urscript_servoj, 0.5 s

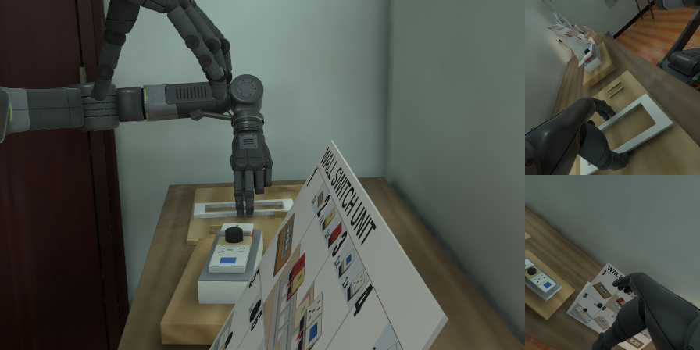R joints 134 45 -76 111 -87 102 -114, 435 -162 333, 0 0 -100, 100 0 0, 96, tips 15 -12 123, 21 106 124, 4 106 125, -13 107 122, -28 104 102. L joints 84 60 -70 58 118 -93 -91, 521 431 23, 0 -1 -100, -2 100 -1, 69, tips 15 -5 125, 24 -89 126, 6 -89 125, -10 -40 65, -21 -39 58. Torso joints 182. Base. Camera 507 -849 422, 4 97 -26, 100 -5 -3
servoj([2.3330, 0.7846, -1.3255, 1.9387, -1.5251, 1.7815, -1.9872]) # right
rq_move(0) # right
set_thumb([0.015, -0.012, 0.123]) # right
set_index([0.021, 0.106, 0.124]) # right
set_middle([0.004, 0.106, 0.125]) # right
set_ring([-0.013, 0.107, 0.122]) # right
set_little([-0.028, 0.104, 0.102]) # right
servoj([1.4712, 1.0522, -1.2237, 1.0156, 2.0552, -1.6199, -1.5915]) # left
rq_move(73) # left
set_thumb([0.015, -0.005, 0.125]) # left
set_index([0.024, -0.089, 0.126]) # left
set_middle([0.006, -0.089, 0.125]) # left
set_ring([-0.010, -0.040, 0.065]) # left
set_little([-0.021, -0.039, 0.058]) # left
set_torso([0.182])
set_base([0.000, 0.000, 0.0000])

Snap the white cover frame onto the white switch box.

servoj([1.5177, 1.0560, -1.2023, 1.0270, 2.0467, -1.6695, -1.5480]) # left
rq_move(115) # left
set_thumb([0.016, -0.022, 0.124]) # left
set_index([0.023, -0.079, 0.126]) # left
set_middle([0.006, -0.079, 0.124]) # left
set_ring([-0.010, -0.040, 0.059]) # left
set_little([-0.021, -0.040, 0.054]) # left
set_base([0.000, 0.000, 0.0003])
